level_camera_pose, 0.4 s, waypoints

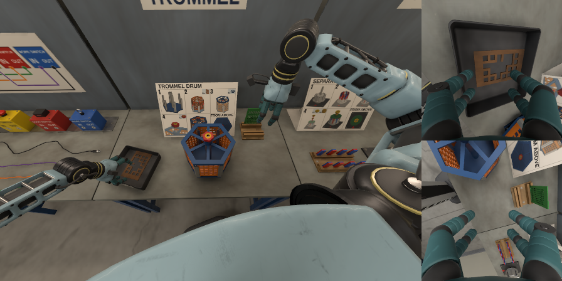R 193 356 351, 0 100 0, 28 0 96, 55, tips 19 -36 131, 19 36 131, -19 36 131, -19 -36 131. L -402 616 246, 10 92 37, 24 -39 89, 60, tips 19 38 131, 19 -39 131, -19 -38 131, -19 38 131. Base. Camera 695, 0 83 55, 100 0 0
R548589338500600500528500596055t500500500i500500500m500500500r500500500 L399654312510592537524461589060t500500500i500500500m500500500r500500500 B500500500

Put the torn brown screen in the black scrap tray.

L399654308509594534524465591060
